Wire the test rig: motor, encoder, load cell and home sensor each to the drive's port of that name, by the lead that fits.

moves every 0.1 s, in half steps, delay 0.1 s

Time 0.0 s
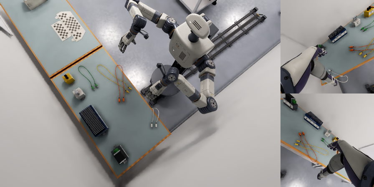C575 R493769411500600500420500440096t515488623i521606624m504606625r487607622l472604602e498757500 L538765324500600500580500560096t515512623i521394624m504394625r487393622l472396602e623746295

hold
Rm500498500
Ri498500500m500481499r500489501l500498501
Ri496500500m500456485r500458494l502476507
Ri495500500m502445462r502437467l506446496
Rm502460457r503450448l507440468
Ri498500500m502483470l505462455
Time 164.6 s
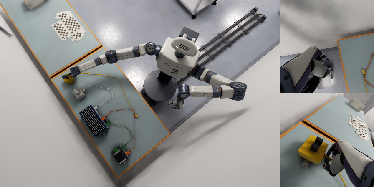C575 R364854383495598481439512578001t518534607i518556608m506544564r490543557l478541552e456809410 L576793302449586504428455553013t515473624i515433626m507457574r490460566l479461559e663728316

R496502491l500500499
R495502489m500501499
R495504489500500500500i506477481
R494506487
R493504486500500500500
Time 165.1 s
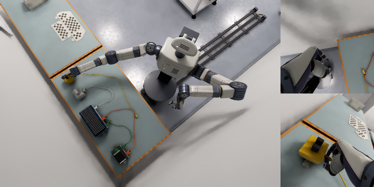C575 R363854382495598481440512579000t518535607i518556609m506545563r490543556l478541551e456808408 L577792303449586503428455553013t515473624i515433626m507457574r490460566l479461559e663728316

R493500486
R493500486500500500500
R492506484
hold
R495504487
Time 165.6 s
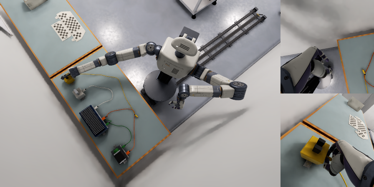C575 R362854382495598481441512580000t517536607i518557609m506545563r490543556l478541551e456806404 L577792303449586503428455553013t515473624i515433626m507457574r490460566l479461559e663728316

R495502487
hold
hold
hold
R499502494498498501500t505520487i505479484
R502500499498496501500t504516490i504482488
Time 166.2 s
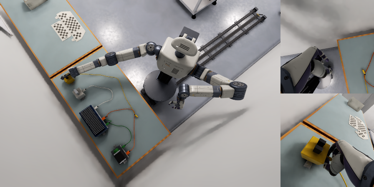C575 R362854381495598481441512580000t517536607i518557609m506545563r490543556l478541551e456805403 L577792303449586503428455553013t515473624i515433626m507457574r490460566l479461559e663728316

R504500504500494500500t504514492i503484490
R504498507500494500500t503512493i503486491
R505498506t502510495i502488493
R505498506t501507496i501491494
Rt501508496i502490494
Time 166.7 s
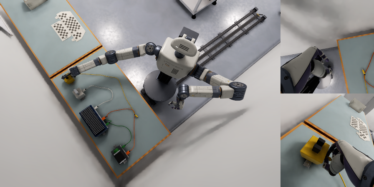C575 R362854382495598480438512577001t519535607i519556609m506545563r490543556l478541551e456809410 L576793302449586504428455553013t515473624i515433626m507457574r490460566l479461559e663728316

R504498504i501489493 L503500501
Rt500509495
hold
Ri502491494
Rt499505498i501495497
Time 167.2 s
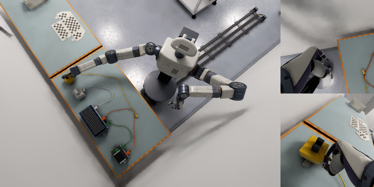C575 R363854382495598480438512577001t521534607i518556609m506545563r490543556l478541551e456809411 L576793302449586504428455553013t515473624i515433626m507457574r490460566l479461559e663728316

R501498502t499500500i500499500
R499498503t500498500i500502500
Rt500496500i499504500
R501490502t499491500i498511499m500499503r500499502l500499501
R500474504t498492500i499509499m500499506r500498504l501497503
R503454510498500501500t498498499m500500506r500499503l501498505
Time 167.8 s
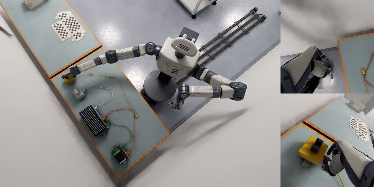C575 R363852383495598481438512577012t520527607i518564608m506545565r490542557l478541551e456809411 L576793302449586504428455553013t515473624i515433626m507457574r490460566l479461559e663728316

R504438512496500504500t498502499i500501500m500500506r500499506
R512428519493500508500m500499505
R524420526489500510500m500499504r500499505l500500502
R538422535489500510500r500500502
R549424540488500511500r500500502l500500502
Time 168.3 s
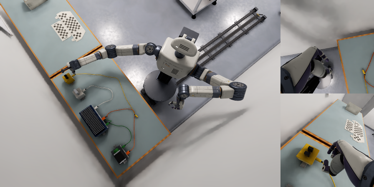C575 R366834387489596475437513577012t518528606i517567608m506543573r490540565l479539557e455807422 L576793302449586504428455553013t515473624i515433626m507457574r490460566l479461559e663728315

R553432543489500510500m500500501e515466615
R553438543489500510500l500500502e519434618
R547444537491498509500e527382616
R542450526492498506500e536340594
R538460521493498504500e539354563
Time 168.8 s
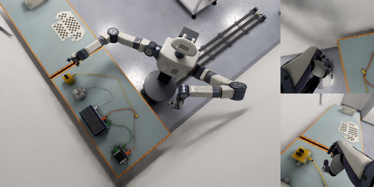C575 R378818397479592467436512576012t518528606i517567608m506543574r490540566l478539559e459794452 L576793302449586504428455553013t515473624i515433626m507457574r490460566l479461559e663728315

R522480516494500501500e528420533
hold
hold
hold
R500500500
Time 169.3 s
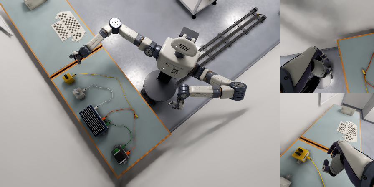C575 R382814400478591464436514575012t518528606i517567608m506543574r490540566l478539559e465774460 L576793302449586504428455553013t515473624i515433626m507457574r490460566l479461559e663728315

B499501503
B498501513
B495502527
B493504541
B491505552
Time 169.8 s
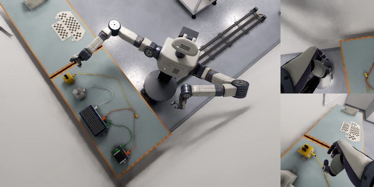C575 R384814389480591463431514571012t518528606i517567608m506543574r490540566l478539559e464774455 L583793302449586501425455549013t515473624i515433626m507457574r490460566l479461559e668728319

B490505561
B489507568
B488509572
B488509574
B489509573
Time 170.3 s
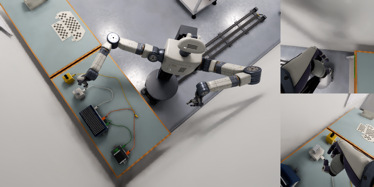C575 R402814341490591459416514552012t518528606i517567608m506543574r490540566l478539559e462774427 L616793306450586488416455529013t515473624i515433626m507457574r490460566l479461559e693728342

B491510570
B492510564
B493508555
B495507545
B497505533
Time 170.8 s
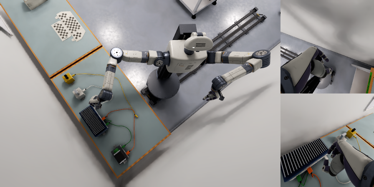C575 R431814299500591458406514531012t518528606i517567608m506543574r490540566l478539559e469774395 L648793317454586476411455508013t515473624i515433626m507457574r490460566l479461559e714728371

B498503519
hold
hold
hold
hold
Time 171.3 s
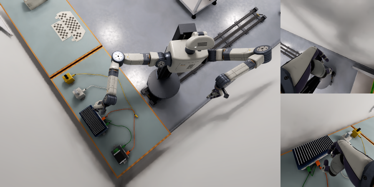C575 R438814291502591458405514526012t518528606i517567608m506543574r490540566l478539559e473774388 L653793320456586474411455504013t515473624i515433626m507457574r490460566l479461559e718728379

hold
R532514502501486502500
R564530503502472504500
R581538506503464505500
R584538507503462505500
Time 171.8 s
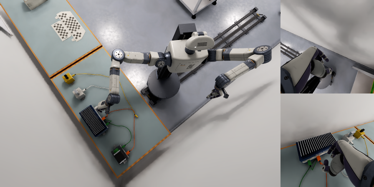C575 R446818292505591459402512514012t518528606i517567608m506543574r490540566l478539559e473771391 L653793319456586474411455504013t515473624i515433626m507457574r490460566l479461559e718728379

R586542506504462503500
R586542506502462504500
R583544505502462504500
R583544505503460505500
R582548503501460506500
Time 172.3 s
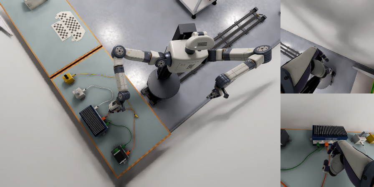C575 R469829294514592465402507480012t518528606i517567608m506543574r490540566l478539559e474765396 L653793320456586474411455504013t515473624i515433626m507457574r490460566l479461559e718728379

R581550504500462504500
R581550504500462504500
R579552505500462504500
R579552505500462504500
R576552504500464504500
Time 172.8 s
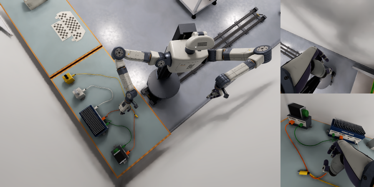C575 R490842295521593471415503448012t518528606i517567608m506543574r490540566l478539559e474767395 L653793320456586474411455504013t515473624i515433626m507457574r490460566l479461559e718728379

R567546504500466504500
R555536502499472503500
R532522502498484501500
hold
hold
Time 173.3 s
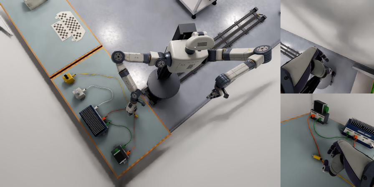C575 R504852296524594476429500429012t518528606i517567608m506543574r490540566l478539559e473772391 L653793320456586474411455504013t515473624i515433626m507457574r490460566l479461559e718728379

hold
hold
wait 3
R516512483501500502500
R532526466504500503500
R532540466504500503500
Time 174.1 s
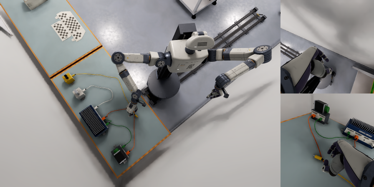C575 R506853294524594476429500429012t518528606i517567608m506543574r490540566l478539559e472775390 L654793320456586474411455504013t515473624i515433626m507457574r490460566l479461559e718728379

R521544476504500503500t500505500i501495500
R511538490
R504528498i501495500
R501516502i500495500
Rt500501500i500495500
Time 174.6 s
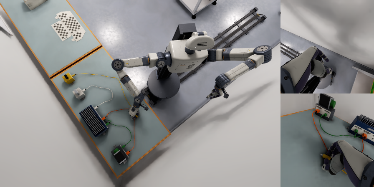C575 R510862290522595478429500429005t518533607i518561608m506543574r490540566l478539559e472788382 L653793320456586474411455504013t515473624i515433626m507457574r490460566l479461559e718728379

Rt500501500i500495500
Rt500503500i500499500
R501498502t500499499i500498499
R503488501t500502498i501495498m500500499r500500499l501500499
R500468500t501505497i502492496m500500497r500500497l501500497
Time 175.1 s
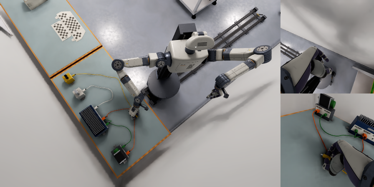C575 R510862290522595478429500429002t517534606i518558608m506543574r490540566l478539559e472788382 L653793320456586474411455504013t515473624i515433626m507457574r490460566l479461559e718728379

R500452500t501507497i502492496
R501464502i501493496m500500497r500500497l501500497
R503484501500500500500t501508496i501492496m500500497r500500497l501501498
Rm500500497l500500498
Rm500500497r499500497l500500498
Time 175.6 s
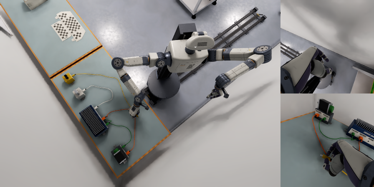C575 R510854290522595478429500429001t518534607i519557608m506543569r491540561l480539555e472785384 L653793320456586474411455504013t515473624i515433626m507457574r490460566l479461559e718728379

hold
Rm500500497r500501497l500501498
R504506498
R511516495m500500497r500501498l500501498
R516524492
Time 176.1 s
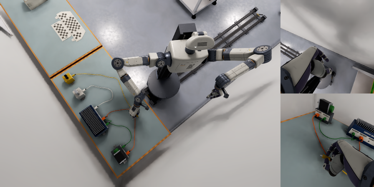C575 R511855289522595478429500429001t518534606i519557608m506544565r490541558l479540552e472786384 L653793320456586474411455504013t515473624i515433626m507457574r490460566l479461559e718728379

R516526492
R511522495m500501499r500501499l500501499
R504514498
R502508499t500504498i500496498
R500504500t500499500i500499500m500499501r500499501l500499501
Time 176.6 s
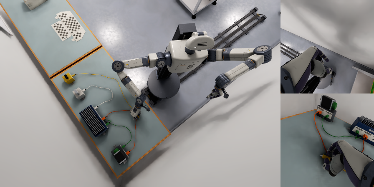C575 R514861288522595478429500429002t518534606i519557608m506544563r490542556l478541551e472792380 L653793320456586474411455504013t515473624i515433626m507457574r490460566l479461559e718728379

Rt500498500i500502500
Rt500495501i500505500
Rt500493501i499509499m500500503r500500502l500500502
Rt500497500m500500506r500500504l500500503
Ri499504500m500500506
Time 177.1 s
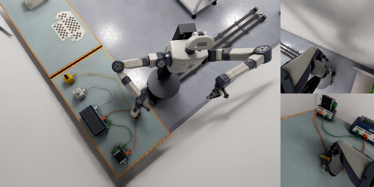C575 R514861288522595478429500429011t518528607i519563608m506543566r490541558l478540553e472792380 L653793320456586474411455504013t515473624i515433626m507457574r490460566l479461559e718728379

Rm500500506l501499505
Ri499500500m500500504r500500502
Rm500500503l501499504
R500504500r500500502l500500502
R500508500r500500502
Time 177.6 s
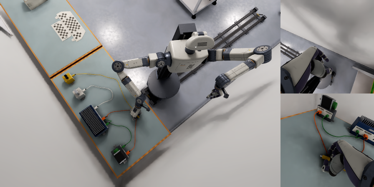C575 R514861288522595478429500429011t518528607i517566608m506543574r490541563l479539559e472792380 L653793320456586474411455504013t515473624i515433626m507457574r490460566l479461559e718728379

R500510500
R500510500r500500502
R500508500
hold
hold
Rt500505500i500496501
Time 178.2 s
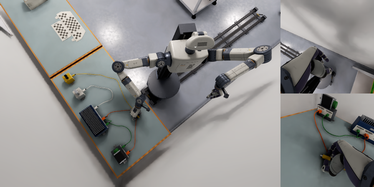C575 R514863288522595478429500429011t518528607i518565607m506543574r491541566l478539559e472793380 L654793320456586474411455504013t515473624i515433626m507457574r490460566l479461559e718728379

R501506502
Ri500501501
Rt500501500
Rt500499499i500498500
Rt500502498i500494499m500500498r500500498l500500498
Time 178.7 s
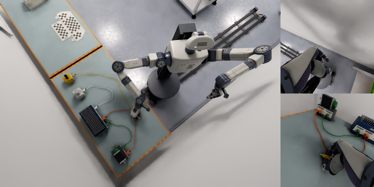C575 R513863288522595478429500429006t518533607i518565607m507543574r491541566l478539559e472793380 L653793320456586474411455504013t515473624i515433626m507457574r490460566l479461559e718728379

Rt500505497i501492498m500500497r499500497l501500497
Rt500506497i501492498m500500497
Rm500500497r500500497l501501498
Rt501504499i501495499m500500497r500500497l501500498
Rt501504499i501495499m500500497l500500498
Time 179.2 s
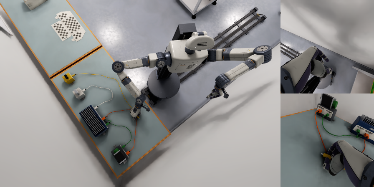C575 R513863288522595478429500429001t518536604i518559606m507543570r490541562l479540556e472793380 L653793320456586474411455504013t515473624i515433626m507457574r490460566l479461559e718728379

Rt501505498i501494498m500500497r500500497l500500498
Rm500500497l500500498
Rt500505498m500500497r500501497l500501498
Rl500501498
Rm500501498
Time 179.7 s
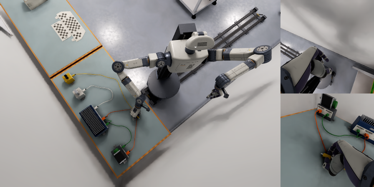C575 R513863288522595478429500429000t518536605i519559606m507543565r490541558l479540553e472793380 L653793320456586474411455504013t515473624i515433626m507457574r490460566l479461559e718728379

Ri501493498r500501499l500501499
R503498501
R503490501
R502480499t500506498m500501499r499501499
R499470498
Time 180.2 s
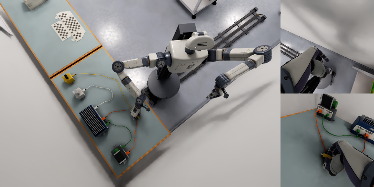C575 R514862288522595478429500429001t518536605i518558607m507544563r490542557l478542551e472792380 L653793320456586474411455504013t515473624i515433626m507457574r490460566l479461559e718728379

R500468500
R501470502
R500480500
hold
hold
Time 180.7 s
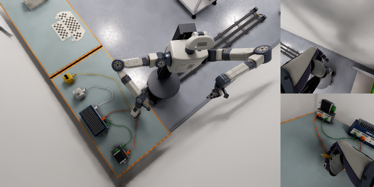C575 R514855288522595478429500429001t517536606i518558607m507545563r489543556l478542551e472789381 L653793320456586474411455504013t515473624i515433626m507457574r490460566l479461559e718728379

hold
hold
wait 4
R480486505500516500500
R459472512501530497500
R447464515501538497500
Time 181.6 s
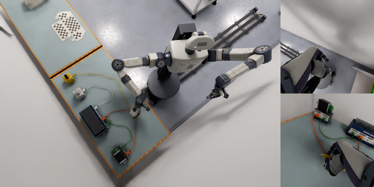C575 R511853289521595477424500435001t517536606i518558607m507545563r489543556l478542551e472789382 L653793319456586474411455504013t515473624i515433626m507457574r490460566l479461559e718728379

R447468515501538497500
R447474515501538497500
R443478515499538498500
R441484516499538498500
R439490517501538497500
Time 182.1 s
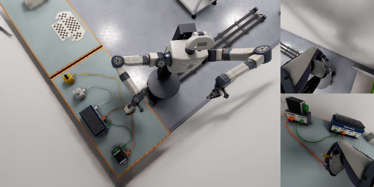C575 R496846293514594470407503464001t517536606i518558607m507545563r489543556l478542551e472782386 L653793319456586474411455504013t515473624i515433626m507457574r490460566l479461559e718728379

R441494516501538497500
R438496515499538498500
R438500515499538498500
R439502517499538498500
R441502516499538498500
